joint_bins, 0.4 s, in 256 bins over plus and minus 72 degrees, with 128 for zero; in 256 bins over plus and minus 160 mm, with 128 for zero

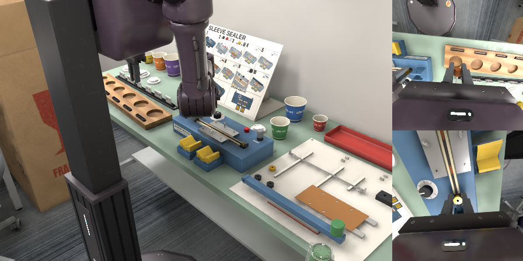R joints 5 -2 -44 83 -29 -87 -7, 338 69 81, 0 0 -100, -98 18 0, 21. L joints 53 84 -91 133 -62 -28 129, 248 295 190, 0 0 -100, 5 100 0, 17. Torso joints 947. Base. Camera -479 -870 779, 56 65 -52, 73 -68 -6

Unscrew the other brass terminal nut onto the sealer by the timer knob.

133 126 131 122 100 129 95 0 128 128 128 128 128 128 128 0 128 128 128 128
